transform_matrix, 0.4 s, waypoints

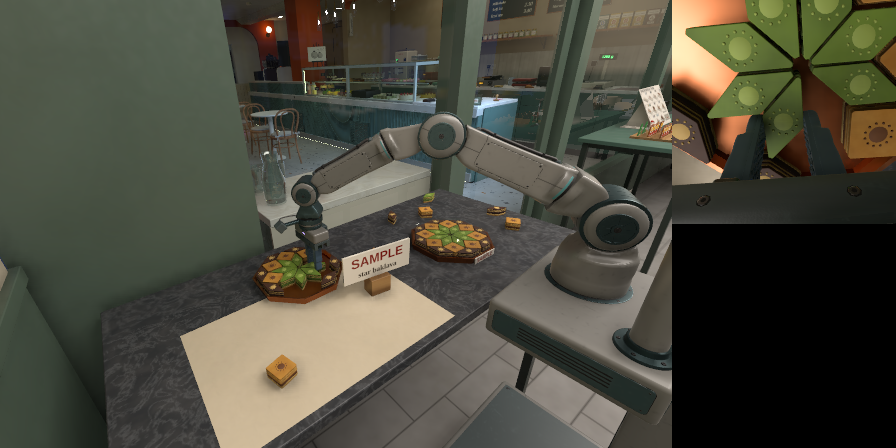R 602 391 897, 0 0 -100, 100 -6 0, 30. Base. Camera -89 812 1415, 72 -53 -44, -61 -79 -6
matrix: 0.061 0.998 0.001 0.602 0.998 -0.061 -0.002 0.391 -0.002 0.001 -1.000 0.897; gripper: 0.030
base: 0.000 0.000 0.000

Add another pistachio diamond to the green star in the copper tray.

gripper: 0.045
